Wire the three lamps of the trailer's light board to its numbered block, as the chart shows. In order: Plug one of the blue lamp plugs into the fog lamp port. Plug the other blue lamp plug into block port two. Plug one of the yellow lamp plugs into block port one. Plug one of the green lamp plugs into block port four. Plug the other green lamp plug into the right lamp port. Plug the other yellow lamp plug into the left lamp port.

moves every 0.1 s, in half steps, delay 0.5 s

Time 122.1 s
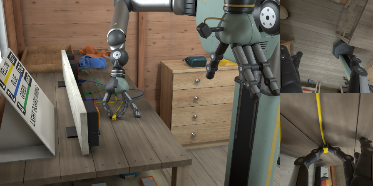C520 R478630554496586450600500491008t500485644i523590639m500510646r477583642e484531656 L551553422500600500459500591126t500576645i523399630m500426647r477399630e617458460

R510466472499514502500t500513494i500493503m500478489r500498501e489484476
R513470467500522500500t500509497i500494503m500485494e482484465
R513476464500526500500i500497502r500499500e482488455
R512480463500526500500i500499501m500484493
R512486463500526500500
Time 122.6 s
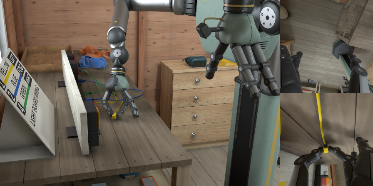C520 R479626551494586450599500489007t500485644i523582643m500510646r477578645e483530655 L551553422500600500459500591126t500576645i523399630m500426647r477399630e617458460

R510488465500526500500
R509490466500526500500
R509492466499526502500
R509494463499528502500
R510496465500526500500
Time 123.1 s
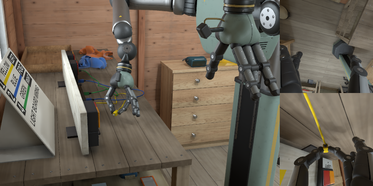C520 R482620541483586452594500467009t500484645i523577646m500511647r477576646e479527643 L551554421500600500459500591126t500576645i523399630m500426647r477399630e617458460

R510496465500526500500
R511496468500526500500e497494421
R509496469500526500500e503494423
R508498468500528500500e507500421
R508500468500528500500e510504421
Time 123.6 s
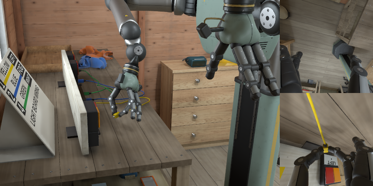C520 R484619531472586457583500444009t500484645i523577646m500511647r477577646e476527626 L551553421500600500459500591126t500576645i523399630m500426647r477399630e617458460

R506500467500526500500e513500423
R505498465500526500500
R503498464499526502500
R502502466500526500500e524488425
R497502465500526500500e530472424
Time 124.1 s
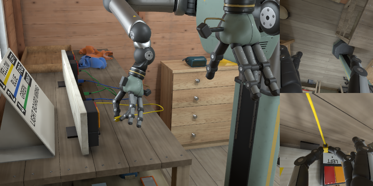C520 R486619522462586466566499425009t500484645i523577646m500511647r477577646e477526604 L551554421500600500459500591126t500576645i523399630m500426647r477399630e617458460

R493500464499526502500t500511496i500501499m500483492r500501500e533474427
R492502465499524502500t500510496m500484493e532486438
R490504471500520500500e525502453
R486504473500514500500
R486506479500508500500
